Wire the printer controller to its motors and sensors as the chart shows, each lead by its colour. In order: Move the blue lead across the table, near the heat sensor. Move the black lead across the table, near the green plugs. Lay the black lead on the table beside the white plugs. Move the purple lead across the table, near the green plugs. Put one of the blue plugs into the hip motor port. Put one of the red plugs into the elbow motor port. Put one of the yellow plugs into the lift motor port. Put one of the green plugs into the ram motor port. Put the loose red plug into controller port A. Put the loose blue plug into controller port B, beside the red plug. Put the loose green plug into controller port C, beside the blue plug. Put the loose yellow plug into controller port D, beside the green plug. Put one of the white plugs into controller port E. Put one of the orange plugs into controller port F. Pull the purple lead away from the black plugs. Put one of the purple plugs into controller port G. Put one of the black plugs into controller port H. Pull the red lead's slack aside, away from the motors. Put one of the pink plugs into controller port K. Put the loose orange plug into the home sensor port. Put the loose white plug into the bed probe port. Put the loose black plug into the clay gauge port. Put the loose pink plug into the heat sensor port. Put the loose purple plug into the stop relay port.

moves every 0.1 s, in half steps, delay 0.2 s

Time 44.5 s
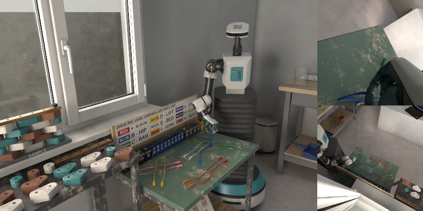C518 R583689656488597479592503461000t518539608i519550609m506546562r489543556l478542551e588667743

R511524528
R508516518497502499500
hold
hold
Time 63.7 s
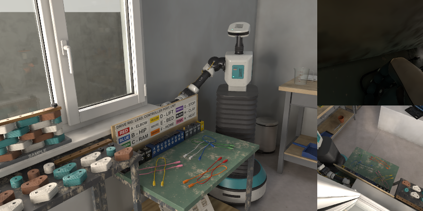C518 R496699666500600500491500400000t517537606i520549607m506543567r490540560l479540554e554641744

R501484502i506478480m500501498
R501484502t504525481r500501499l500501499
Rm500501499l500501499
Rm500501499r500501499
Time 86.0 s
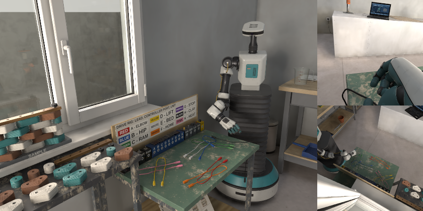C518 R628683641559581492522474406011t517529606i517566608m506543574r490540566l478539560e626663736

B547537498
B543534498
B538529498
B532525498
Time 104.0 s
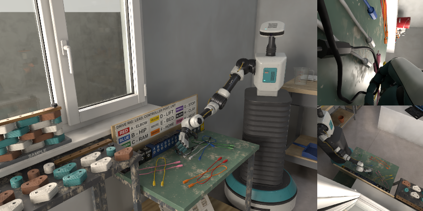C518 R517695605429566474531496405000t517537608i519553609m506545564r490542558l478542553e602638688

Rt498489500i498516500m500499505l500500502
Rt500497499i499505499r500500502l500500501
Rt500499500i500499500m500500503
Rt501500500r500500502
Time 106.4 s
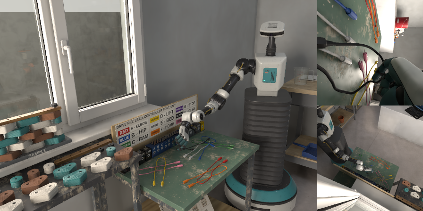C518 R518681605429566474531496405037t515511613i515583614m506544574r490541566l479539560e601641694

R503478501
hold
hold
hold
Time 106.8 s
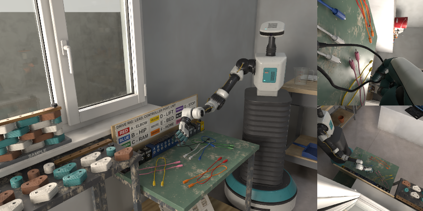C518 R518677605429566474531496405037t515511613i515583614m506544574r490541566l479539560e600640695

hold
hold
hold
hold
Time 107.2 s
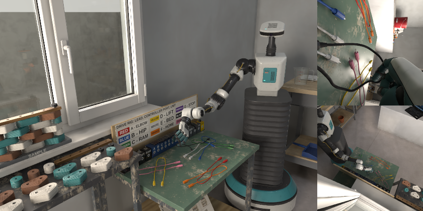C518 R518677605429566474531496405037t515511613i515583614m506544574r490541566l479539560e600640695

R502500503t500495507i500509510
R504504502t499485511i500515511
R508510502502500496500t500487509
R514512501504500491500t500491504i500506502
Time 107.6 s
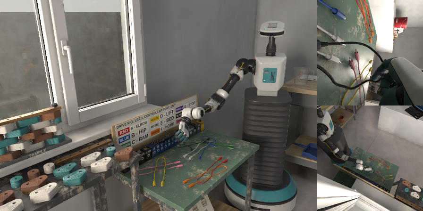C518 R518678605429566474531496405049t515505621i515593623m506544574r490541566l479539560e600641695

R518512503505500485500t501496501
R522512506507500480500t500498500
R522510510508500474500
R524506514511500471500
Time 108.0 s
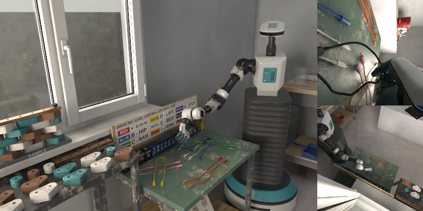C518 R521681605435573477531497405061t515495625i515599625m506544574r490541566l479539560e600640694

R527502519512500468500
R531498521512500465500
R535492524513500462500
R535484524514500464500
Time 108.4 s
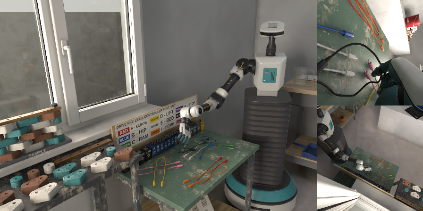C518 R526684608453586483530498405061t515495624i515599625m506544574r490541566l479539560e598637693

R535476524512500468500
R535472524509500472500
R535464524509500476500
R534454522508500482500
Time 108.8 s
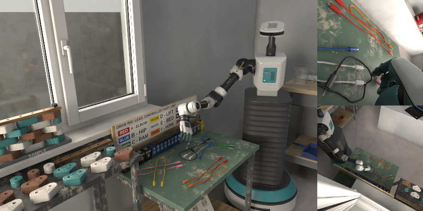C518 R533681613473596490530498404061t515495624i515599625m506544574r490541566l479539560e595635695

R531446517505500488500
R527444515502500492500
R523446512501500495500
R519450510
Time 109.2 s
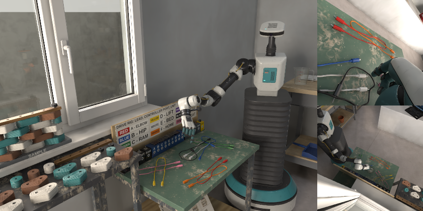C518 R540672617482598494529499404061t515495624i515599625m506544574r490541566l479539560e593635699

R513462506
R509476504
R505486501
hold
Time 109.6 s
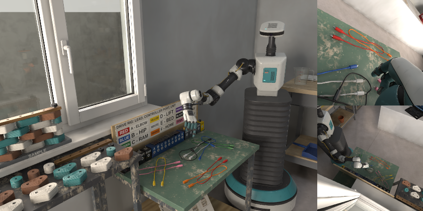C518 R542665618484598494529499404061t515495624i515599625m506544574r490541566l479539560e591634702

hold
hold
hold
hold
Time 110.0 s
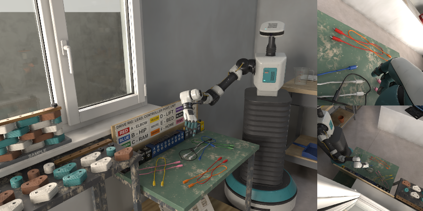C518 R542664618484599494529499404061t515495624i515599625m506544574r490541566l479539560e591634701

hold
R501498502
hold
hold
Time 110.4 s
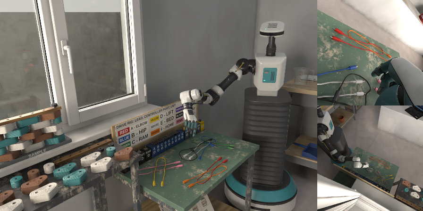C518 R542664618484599494529499404061t515495624i515599625m506544574r490541566l479539560e591634701

hold
R503486498t500509499i500490498
R506474494503500501500t500513494i500488495
R509452483509498504500t500512491i501489492
R513434474513498506500t501512484i502488484
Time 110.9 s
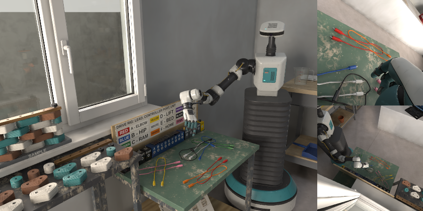C518 R542663618484599495529500404048t515503623i515589624m506544574r490541566l479539560e591633700

R518414464516498507500t501511487i501489487
R523402459518500508500t501513491i501490491
R526392457519502510500t501510497i501491498
R529390458518504511500t501510499i501495500
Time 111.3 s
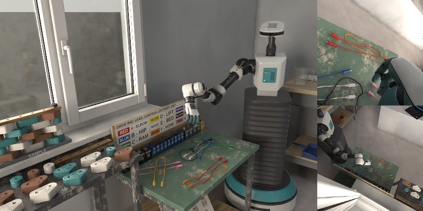C518 R545648611480598504530511405026t516518607i516575608m506544574r490541566l479539560e594627685

R529396462516504512500i501495500
R528402468516504512500t499500500i500498499
R526414473514504513500t500503498i502490496m500500498r500500498l500500498
R523432480511504512500t500499500i500498500m499500500r500499500l499500500
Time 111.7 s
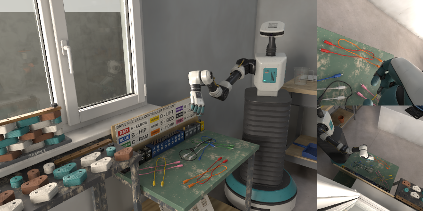C518 R549628604473595516526523406013t517528606i517568607m506544574r490541566l479539560e601613667

R517452486508504509500t500501499i500498500m500500501l500501500
R511470491506502506500t501509497i501493498m500500498r500500499l500501499
R506484499t500502500i500498500m501500500r500501500l501500500
Rt500499502i499503502m500500501r500500501
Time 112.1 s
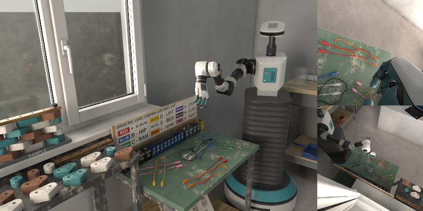C518 R552618601468592523522531408008t517530605i518563606m506543574r490540565l479540559e606605660

Rm500500502
Rt500497501r500500501
hold
B499499499
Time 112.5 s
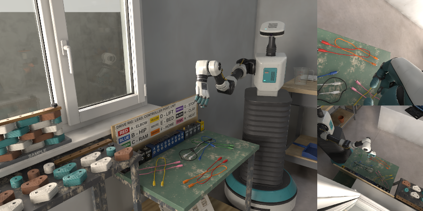C518 R552617601467592523523531408011t517529606i517565608m506543574r490540566l479539559e606604659

B496494498
B491488496
B486481493
B481475490
B478469489
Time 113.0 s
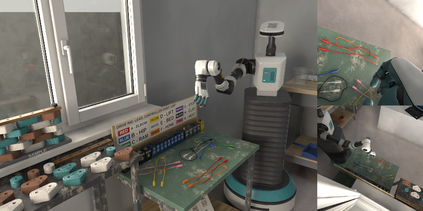C518 R550617604467592524522532408011t517528606i517565608m506543574r490540566l479539559e602605665

B474465488
B472463486
B470461485
B470460485
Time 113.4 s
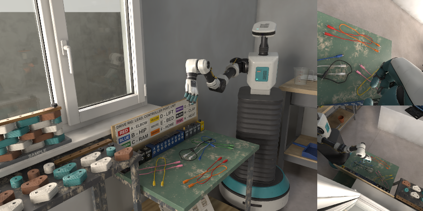C518 R536617623468592524519531407011t517528606i517565608m506543574r490540566l479539559e591605683

B470460485
B472462486
B474464487
R504496499 B477469488
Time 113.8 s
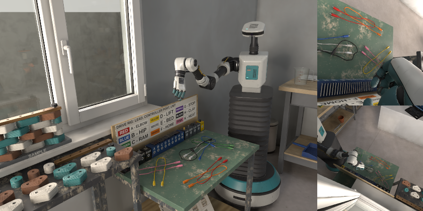C518 R521617647470592526515531406011t517528606i517565608m506543574r490540566l479539559e578605704

B480474490
B484479492
B489485494
B494491497
